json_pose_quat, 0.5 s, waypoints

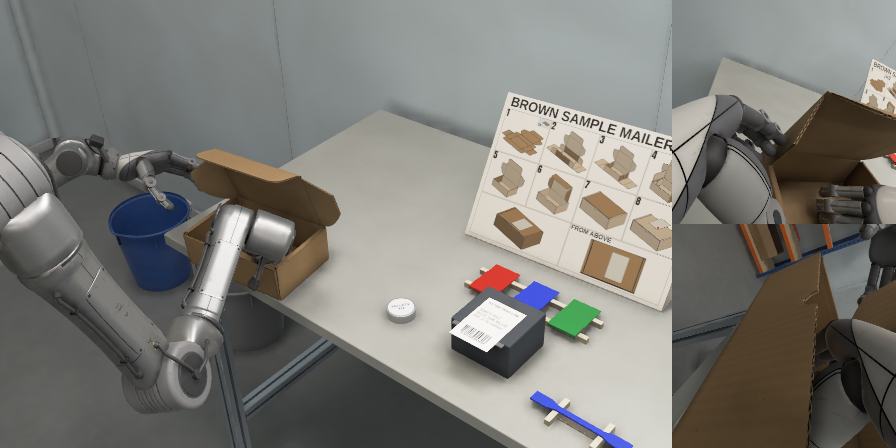R 604 -72 820, 56 11 -82, -6 99 10, 54, tips 13 15 135, 25 84 136, 7 86 135, -12 86 131. L 552 105 941, 13 -86 -50, -99 -14 -1, 88, tips 10 0 134, 24 -106 134, 7 -103 135, -11 -102 132. Base. Camera -249 -1177 1846, 56 60 -57, 69 -72 -8
{"right": {"position": [0.604, -0.072, 0.820], "rotation": [0.293, -0.014, 0.954, 0.055], "gripper": 0.054, "thumb": [0.013, 0.015, 0.135], "index": [0.025, 0.084, 0.136], "middle": [0.007, 0.086, 0.135], "ring": [-0.012, 0.086, 0.131]}, "left": {"position": [0.552, 0.105, 0.941], "rotation": [0.327, 0.653, -0.567, 0.381], "gripper": 0.088, "thumb": [0.010, 0.000, 0.134], "index": [0.024, -0.106, 0.134], "middle": [0.007, -0.103, 0.135], "ring": [-0.011, -0.102, 0.132]}, "base": [0.000, 0.000, 0.000]}

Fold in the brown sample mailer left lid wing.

{"right": {"position": [0.605, -0.075, 0.810], "rotation": [0.289, -0.014, 0.956, 0.051], "gripper": 0.053, "thumb": [0.013, 0.016, 0.135], "index": [0.027, 0.085, 0.136], "middle": [0.007, 0.085, 0.135], "ring": [-0.011, 0.086, 0.131]}, "left": {"position": [0.590, 0.066, 0.962], "rotation": [0.331, 0.651, -0.570, 0.377], "gripper": 0.084, "thumb": [0.011, -0.001, 0.134], "index": [0.025, -0.100, 0.136], "middle": [0.007, -0.101, 0.135], "ring": [-0.011, -0.101, 0.132]}}
